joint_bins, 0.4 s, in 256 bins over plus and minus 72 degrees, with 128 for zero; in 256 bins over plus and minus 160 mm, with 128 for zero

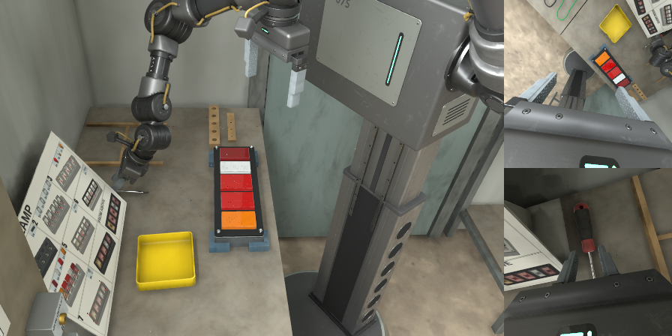R joints 44 54 -98 87 -12 -51 130, 484 -476 42, 49 -32 -81, -55 -83 0, 37. L joints 138 -4 -97 118 -55 36 -139, 314 -40 541, 0 0 -100, 0 -100 0, 110. Torso joints 943. Base. Camera 795 490 967, -49 -57 -66, -79 61 6

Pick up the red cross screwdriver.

128 123 125 117 131 135 128 86 128 128 128 128 128 128 128 255 128 128 128 128
